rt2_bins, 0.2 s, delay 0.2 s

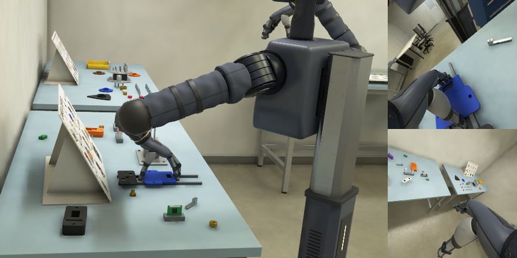R 376 -458 1293, 0 0 -100, 100 0 0, 96, tips 15 -12 123, 21 106 124, 4 106 125, -13 107 122, -28 104 102. L 383 208 866, -1 -2 -100, 66 75 -2, 96, tips 15 14 122, 21 -104 124, 4 -103 125, -12 -103 121, -28 -103 103. Base. Camera -668 1478 1490, 57 -78 -27, -79 -61 8

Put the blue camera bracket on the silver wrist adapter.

0 128 128 128 128 128 128 0 128 128 128 128 128 128 128 128 128 128 128 128 128 128 128 128 128 128 128 128 128 28 128 117 131 128 129 129 128 131 128 128 130 128 128 131 129 128 128 128
